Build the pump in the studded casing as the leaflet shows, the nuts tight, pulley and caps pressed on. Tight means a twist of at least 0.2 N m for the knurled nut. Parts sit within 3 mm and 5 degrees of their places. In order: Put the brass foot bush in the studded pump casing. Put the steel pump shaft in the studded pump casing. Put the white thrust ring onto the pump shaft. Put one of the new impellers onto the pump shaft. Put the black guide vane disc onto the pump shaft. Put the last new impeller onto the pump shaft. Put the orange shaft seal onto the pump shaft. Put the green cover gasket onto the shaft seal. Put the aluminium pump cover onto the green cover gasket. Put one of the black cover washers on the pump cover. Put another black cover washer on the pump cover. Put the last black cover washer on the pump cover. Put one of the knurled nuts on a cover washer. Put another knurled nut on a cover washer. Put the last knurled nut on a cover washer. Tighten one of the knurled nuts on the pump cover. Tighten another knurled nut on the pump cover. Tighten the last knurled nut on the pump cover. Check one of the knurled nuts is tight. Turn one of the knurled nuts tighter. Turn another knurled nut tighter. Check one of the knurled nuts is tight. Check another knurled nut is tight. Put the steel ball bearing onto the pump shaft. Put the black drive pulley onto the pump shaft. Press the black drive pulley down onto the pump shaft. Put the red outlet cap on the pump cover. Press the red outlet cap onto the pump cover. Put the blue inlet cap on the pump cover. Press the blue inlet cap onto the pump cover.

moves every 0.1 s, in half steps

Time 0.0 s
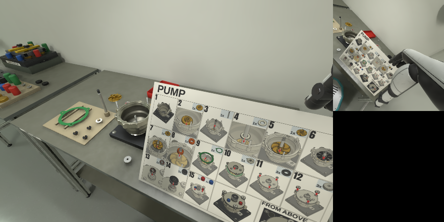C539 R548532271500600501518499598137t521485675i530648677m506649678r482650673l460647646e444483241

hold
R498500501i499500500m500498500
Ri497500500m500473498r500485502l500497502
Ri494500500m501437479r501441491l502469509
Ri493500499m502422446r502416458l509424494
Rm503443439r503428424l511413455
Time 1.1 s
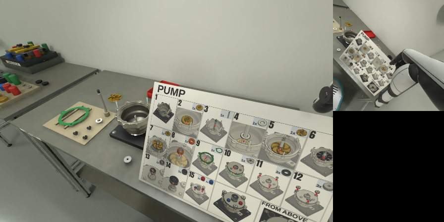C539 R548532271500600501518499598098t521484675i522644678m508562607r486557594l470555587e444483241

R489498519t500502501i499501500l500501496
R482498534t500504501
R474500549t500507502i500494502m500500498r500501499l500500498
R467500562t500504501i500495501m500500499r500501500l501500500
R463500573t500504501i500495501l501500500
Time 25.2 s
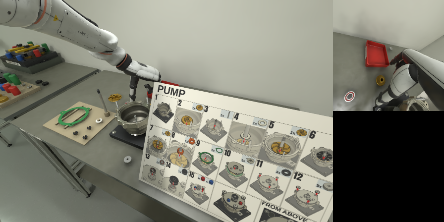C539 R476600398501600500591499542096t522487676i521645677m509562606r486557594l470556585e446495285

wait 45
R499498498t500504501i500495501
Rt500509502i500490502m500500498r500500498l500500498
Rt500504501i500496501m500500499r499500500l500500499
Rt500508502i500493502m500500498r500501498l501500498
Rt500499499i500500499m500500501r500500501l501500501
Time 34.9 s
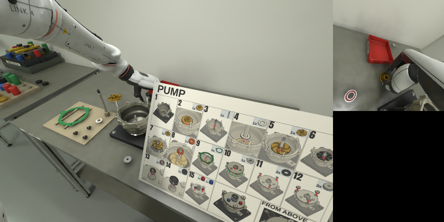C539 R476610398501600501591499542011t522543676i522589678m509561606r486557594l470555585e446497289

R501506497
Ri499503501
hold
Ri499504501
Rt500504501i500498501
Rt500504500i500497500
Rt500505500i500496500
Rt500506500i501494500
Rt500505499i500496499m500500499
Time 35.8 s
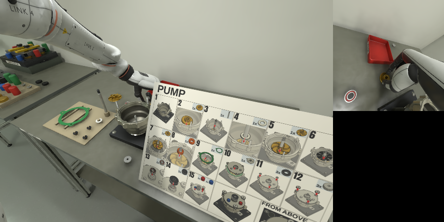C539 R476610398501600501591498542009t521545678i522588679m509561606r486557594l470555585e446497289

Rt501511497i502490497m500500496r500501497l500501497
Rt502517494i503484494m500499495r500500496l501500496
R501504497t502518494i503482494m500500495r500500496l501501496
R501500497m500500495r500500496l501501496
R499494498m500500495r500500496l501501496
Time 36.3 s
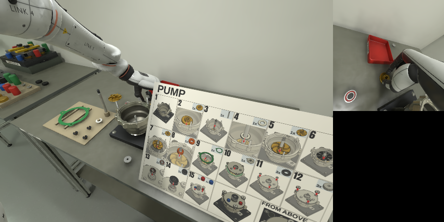C539 R476610398501600501591498542008t522546677i522588678m509562599r486557588l470557579e446497289

R499488498m500500496r500500496
R499484498t501517495i502484495m500500496r499501496l500501497
R500488496t501507498i501495499m500500496r499501496l500500497
R501490497t500505499m500500496l500501497
Rt500501500i500499500m500501497r500502498l500501498
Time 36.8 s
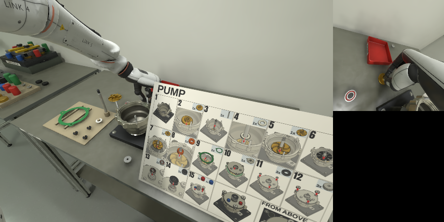C539 R476607398501600500591499542000t522557674i524576675m509562593r486558583l470558575e446496288

R502496499t500504499i500497499
Rt499496503i499505503m499500513r500499512l501497510
R501496497t499497503m499499514r500498512
Rt499498502i499503502
Rt500503501i500497501
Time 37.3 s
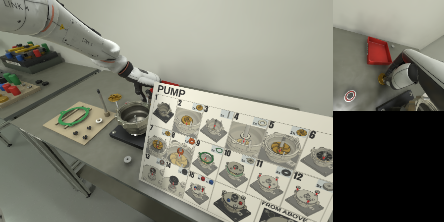C539 R476607398501600500591499542000t521555676i523580678m509562605r486557594l470555584e446496288

Rt500505500
Rt500498500i500499500
R501496497i500502500
R501492497t500494500i499504500
R501488497t500493500i499507500
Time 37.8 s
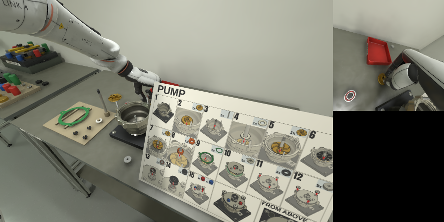C539 R476606398501600501591499542000t521553677i523580679m509562606r486557594l470555584e446496287

R501486497t500496500i499504500
R501484497t500492500i499508500
R501482497t500497500i499503500
R502482499t500493500i499508500
R502484499t501498500i500503500
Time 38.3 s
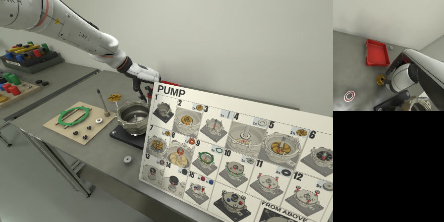C539 R476602398501600501591499542010t521544677i522588678m509562606r486557594l470555584e446495286

R502486499t500493500i499508500
R502488499t500497500i499503500
R501490497t500492500i499508500
Rt500489500i499512500
R499498498t500487500i500514500
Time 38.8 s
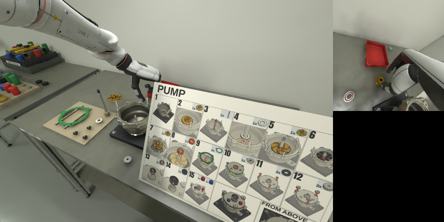C539 R476600398501600501591499542026t521533677i521599678m509562606r486557594l470555584e446494285

hold
Rt500496500
hold
Rt500499500i499502500
Rt500490502i499512502
Rt500475502i499527501
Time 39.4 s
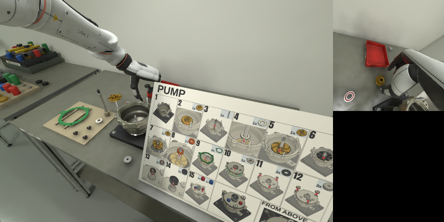C539 R476600398501600500591499542045t521521678i521614680m509562606r486557594l470555584e446494285

Rt501468501i500532500
Rt501469497i501529496
Rt500480496
Rt500490497
hold
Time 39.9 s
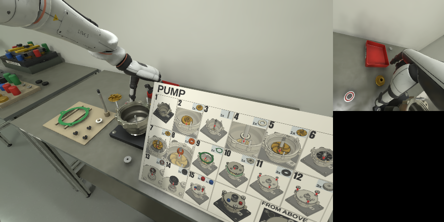C539 R476600398501600500591499542099t521485675i521648676m509562606r486557594l470555584e446494285

Ri500501500
hold
hold
Rt500503501i500497501
hold
Rt500504501i500499500
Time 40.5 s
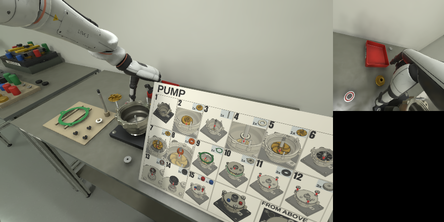C539 R476600398501600500591499542095t521488676i521646677m509562606r486557594l470555584e446494285

Rt500507501i500496501
Rt500504501i500495501
Rt500507502i500490503m500500498r500500499l500501499
Rt500501500i500497501m501500500r499500500l500500501
Rt500505501i500495501m500500499r500500499l500500499
R501500497t500499499i500501499m500500501r500500501l500500501
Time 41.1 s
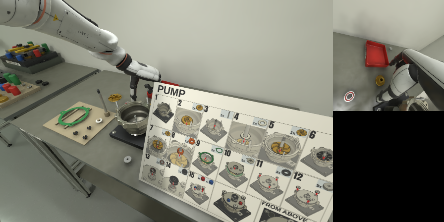C539 R476600398501600500591499542083t521495678i522637679m509562605r486557593l470555584e446494285

Rt500504499i500495499
Rt500499500i500502500
Rt500507501i500493501m500500498r500500498l500500498
Rt500502500i500498500m500500501r500500499l501500500
Rt500501499i500499499m500500501l500500501
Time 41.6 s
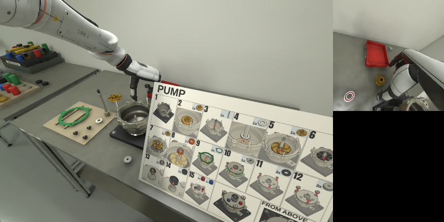C539 R476600398501600500591499542076t522500678i522632679m509562605r486557593l470555584e446494285

Rt500500499i500501499m500500501r500500501l500500501
Rt500502499i500498499
Rt500504500i500496500m500500499l500500499
Rt500512501i500489501m500500496r500501496l500501497
Rt500503500i500497500m500501500r500501500l501500500
Rt500506500i500494500m500500498r500500499l500500499
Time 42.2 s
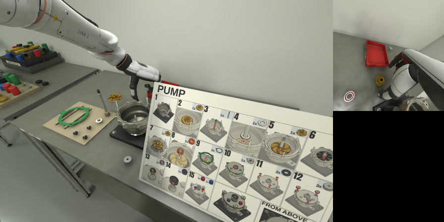C539 R476600398501600500591499542066t522507677i522626679m509562604r486558592l470556583e446494285

R501500497t500498499i500502499m500500502r500499503l500499502
Rt500505500i500496500
R501502497t500509500i500492500m500500502r500500501
R501502497t500512500i500489500
R501504497t500510498i500489497
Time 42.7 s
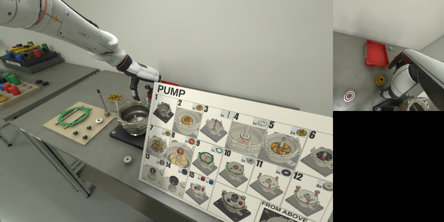C539 R476601398501600500591499542051t522517677i522616678m509562605r486557594l470555585e446495285

R501504497t500509493i500489487
R501506497t500509486i501488481
R501510497t500508485i502489482
R501518497t500503492i502490490
R501524497t501506491i501492497
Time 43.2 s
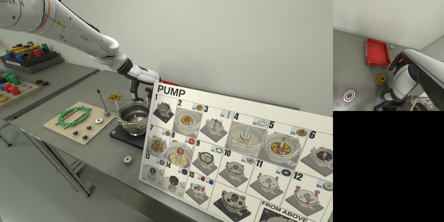C539 R476605398501600500591499542030t522529661i524597656m509562605r486557594l470555585e446495286

R501526497t502510494i500496500
R501524497t500502497i500499499
R502520499t500503498i501496498m500500497r500500497l501501498
R502514499t500499499i500498500m500500501r500500501l501500500
R501510497t501502498m500500501r500500501
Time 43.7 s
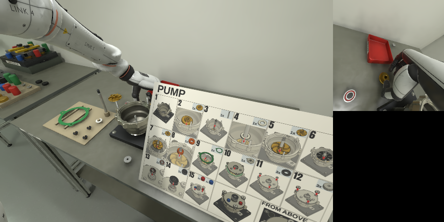C539 R476611398501600500591499542021t523535655i524593656m509562604r486557593l470555584e446497289

R501506497t501504499l500500501
Ri500498499m500500499r500500499
Rt500507498i501494497m500500496r500500496l500501497
Rt500501500i500499500m500501500r499500500l500500499
Ri500502501m500500502r500500501l500500501
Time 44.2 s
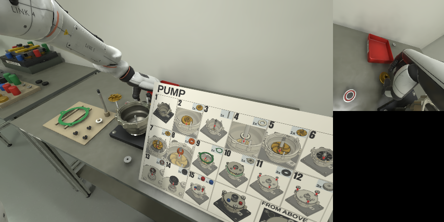C539 R476611398501600500591499542015t524541654i525591656m509562603r486557592l470556583e446497289

R500502500t500499501
R498508501
R496512500
R499512498
R501512497
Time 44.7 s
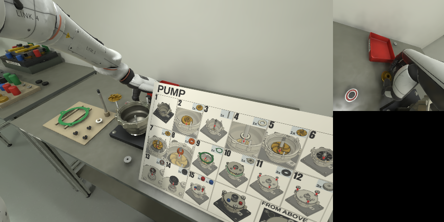C539 R476614398501600500591499542016t524540654i525593656m509562606r486557594l470556585e446498290

R501512497
R501508497
R501504497
R501504497
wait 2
Rt500504500i499500500
Rt500506500
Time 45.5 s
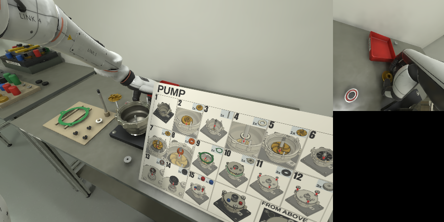C539 R476616398501600501591499542016t524541654i524594656m509562606r486557594l470556585e446498291

hold
Rt500498500
Rt501499500i501497500m500500498r500500499l500500499
Rt501500500i501496499m500499495r500500496l501500496
Rt501502500
Ri500497499m500500495r500500496l501501496
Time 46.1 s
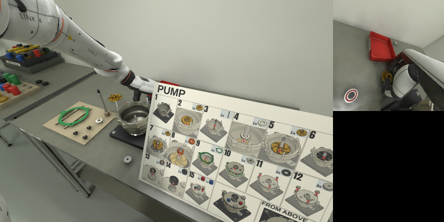C539 R476616398501600501591499542013t524543654i525593656m509561602r486557590l470556582e446498291

R500498496m500500495r500500496l501501496
R500492496
R501486497m500500496r500501496l500500497
R499482498t500502500i500498500m500500496r500501496l500500497
R501482497t500502500m500501496l500501497
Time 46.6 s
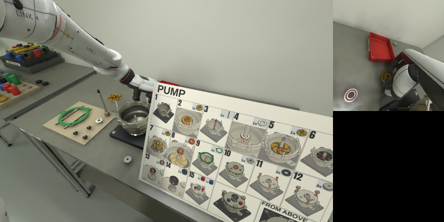C539 R476614398501600501591499542010t525545654i525590655m509561595r486558585l470557577e446498290

R501484497i500498500m500501497r499501497
R502490499t499502500i500497501m500501512r499499510l500498509
Rt499503501i500497501m500500513
Rt500503501i501496501
Rt500503500i500495500
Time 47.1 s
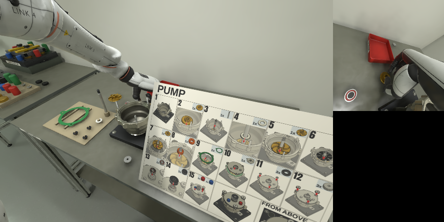C539 R476612398501600500591499542005t524548655i525587657m509562605r485557593l470555584e446497289

Rt500503500i500495500
Rt500503500i500495500
Rt500503500i500495500
Rt500503500i500495500
Rt500504500i501495500
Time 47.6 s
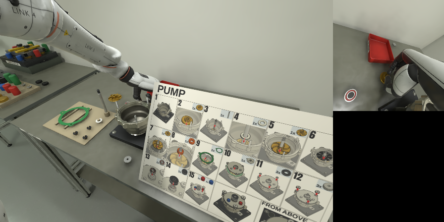C539 R476612398501600500591499542000t524552655i526580657m509562605r485557593l470555585e446497289

Ri501495500
Rt500496500i499506500
R501496497t500489500i498513500
R501498497t500488500i498514499
R501504497
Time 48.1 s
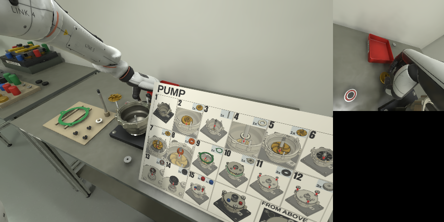C539 R476612398501600501591499542008t524546655i525588657m509562605r485557593l470555585e446497289

R499510498
R499510498
R501510497
R502510499
R502508499
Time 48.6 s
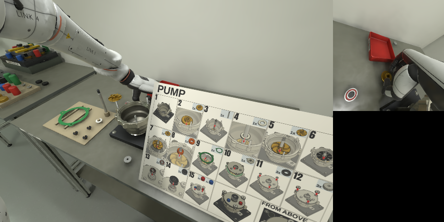C539 R476615398501600500591499542013t524542655i525591656m509562605r485557593l470555585e446498291

R502504499
R501502497
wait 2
Rt500506500i500497501
Rt500507500i500496501
Rt500502500
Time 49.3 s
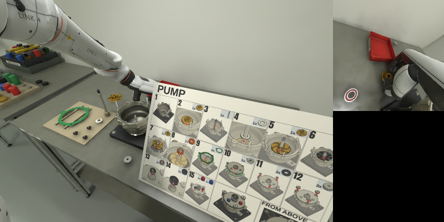C539 R476615398501600501591499542009t524545655i525589656m509562605r485557593l470555585e446498291

Rt500499499i500495500
hold
Ri500500501
Rt501504499i500499500m500500499r500501499l500501499
Rt501507498i501497498m500499495r500500496l501501496
Rt501508497i501495497
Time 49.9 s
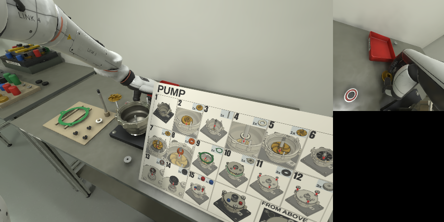C539 R476616398501600501591499542006t524546654i526585656m509561602r485557591l470556582e446498291

R499500498m500500495r500500496l501501496
R500496500t501507498i501494498m500500495r500501496l501501496
R500492500r500501496
R501488497m500500496r500501496l500501497
R501484497i501493498m500500496r500501496l500501497
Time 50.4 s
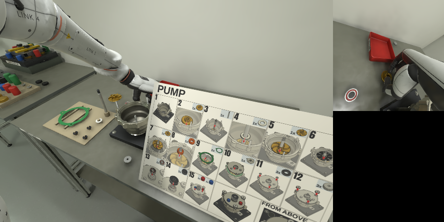C539 R476614398501600500591499542005t524547654i526585656m509561596r486558585l470557577e446498291

R501482497
R500478500t501507497i501493497m500500496r500501496l500501497
R500478500
R501482497t501508497i501492496m500501497r500501497l500501497
R501490497i501493497m500502498r500502498
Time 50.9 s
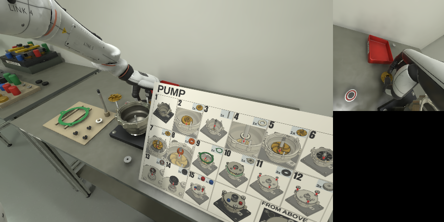C539 R476610398501600501591499542005t525547655i525584656m509562590r486559580l469559573e446497289

Rt501505498i501495498
Rt500504499i500497499r499502500l501500500
Rm500500501r499500501l501500502
R501500497t500503499m500500502r500500502l501499502
R501504497m500500503r500499502l501499502
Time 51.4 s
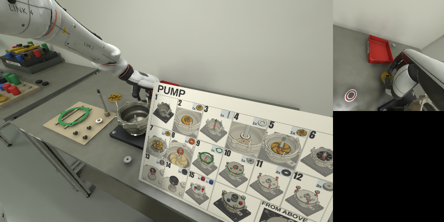C539 R476610398501600500591499542006t524547655i525585657m509563591r486560581l469559574e446497289

R501510497m500500503r500499502l501499502
R502512499m500499503r500499502
R502510499l500499502
R501506497r500500501
R501504497m500500501
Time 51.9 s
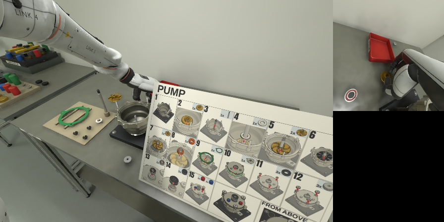C539 R476613398501600500591499542005t524547655i525584657m509562594r486559584l469557576e446498290

R501504497i501496498
Rt501504498m500501499r500501499l501501499
Ri501495497m500501497r500501498l501501498
Rt501505498m500501496r500501497l501501497
Rr499501497l500501498
Rm500501498r499501497l500501498
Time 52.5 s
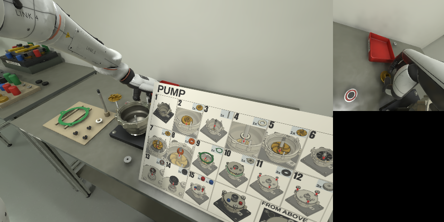C539 R476614398501600501591499542006t524547655i525584656m509563591r486560581l470559574e446498290

hold
R501496497m500500499
R501490497
R500484500
R500480500
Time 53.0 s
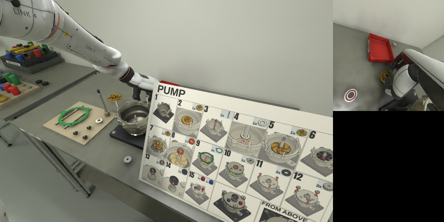C539 R476612398501600501591499542006t525547655i525584656m509564589r485561580l469559572e446497290

R501480497
R501480497
R502482499
R502486499
hold
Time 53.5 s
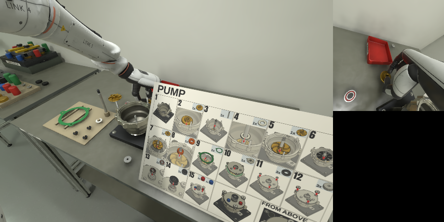C539 R476608398501600501591499542006t525547655i525584656m509564589r485561580l469559572e446496288

hold
hold
R501488497
R501476497
R501464497
R501456497
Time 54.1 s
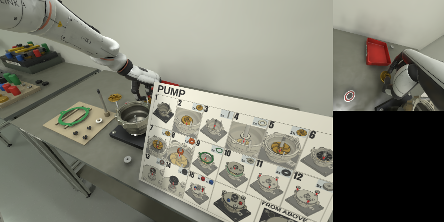C539 R476604398501600501591499542006t525547655i525584656m509564589r485561580l469559572e446495286

R499448494
R498442492
R498442487
R498442483
R497442477
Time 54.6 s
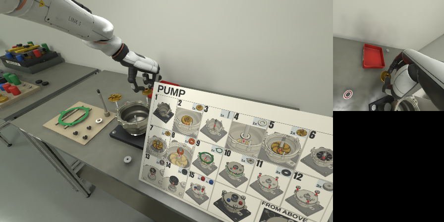C539 R476589395501600501591499542006t525547655i525584656m509564589r485561580l469559572e445491279

R495442469
R493448461
R493460456
R492478454498502501500
R491490453498504501500
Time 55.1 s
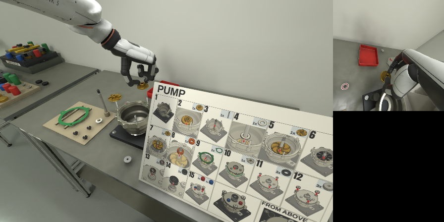C539 R474577385501600501591499541006t525547655i525584656m509564589r485561580l469559572e445487267

R490496446498506501500
R488496441500506500500
R487496439500506500500
R489496438498506501500
R490500437498506501500
